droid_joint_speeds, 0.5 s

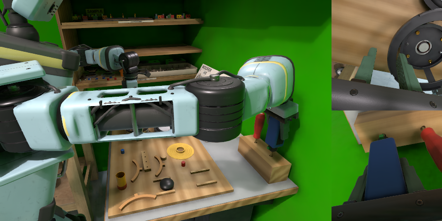R joints 114 41 -94 57 -97 75 -143, 679 -415 168, 28 -9 -95, 34 94 1, 42. L joints 110 42 -90 111 -91 90 47, 453 173 142, 0 0 -100, -38 -93 0, 34. Torso joints 456. Base. Camera 72 -657 505, 52 75 -42, 81 -58 -3

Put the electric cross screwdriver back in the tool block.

[-0.01, 0.00, 0.00, 0.00, 0.00, -0.01, 0.00, 0.48, 0.00, 0.00, 0.00, 0.00, 0.00, 0.00, 0.00, 0.70, 0.000, 0.000, 0.000, 0.000]
